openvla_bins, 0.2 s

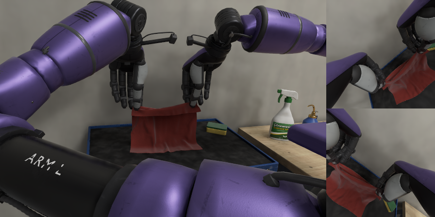R 120 -28 908, -7 95 29, -31 -30 90, 0, tips 26 72 215, 37 95 219, 7 91 217, -22 90 213, -48 94 191. L -103 -18 840, -1 96 29, 16 29 -94, 0, tips 26 -73 216, 37 -95 220, 7 -92 217, -22 -89 213, -48 -93 191. Camera 431, 5 -95 -32

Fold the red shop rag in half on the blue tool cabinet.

122 135 150 128 128 128 0 128 128 128 128 128 128 128 128 128 128 128 128 128 128 128 122 136 150 128 128 128 0 128 128 128 128 128 128 128 128 128 128 128 128 128 128 128
